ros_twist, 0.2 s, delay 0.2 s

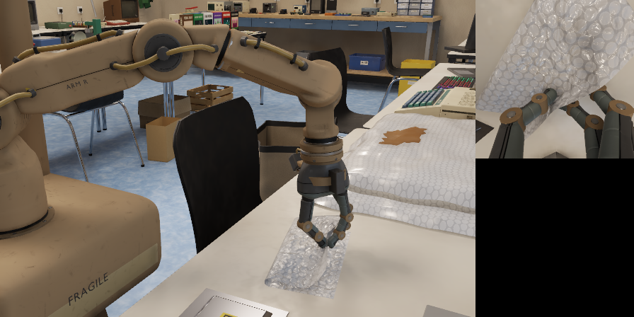R 419 264 775, 10 0 -100, 59 80 6, 8, tips 0 -5 121, 10 32 124, -10 3 120. Camera 622 -366 1122, -46 83 -32, 87 49 0

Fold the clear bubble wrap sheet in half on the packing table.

twist: {linear: {x: 0.003, y: 0.000, z: -0.003}, angular: {x: 0.00, y: 0.00, z: 0.00}}
gripper: {position: 0.006}
thumb: {thumb_x: 0.000, thumb_y: 0.000, thumb_z: 0.000}
index: {index_x: 0.000, index_y: 0.000, index_z: 0.000}
middle: {middle_x: 0.000, middle_y: 0.000, middle_z: 0.000}
